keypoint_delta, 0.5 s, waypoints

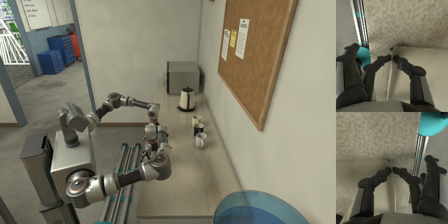R -111 943 1048, 1 100 0, -100 1 0, 0, tips 0 -10 144, 23 79 145, 0 7 146, -23 78 145. L -110 942 1302, 1 100 1, 100 -1 0, 0, tips 0 11 144, 23 -78 145, 0 -6 147, -23 -87 141. Base. Camera 1877, 0 48 88, 100 0 0

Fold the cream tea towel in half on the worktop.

R484513499498500500498500500t500524486i500500500m500463473r500500500 L484513501499500500499500500t500474485i500500500m500539472r500498498 B500500500
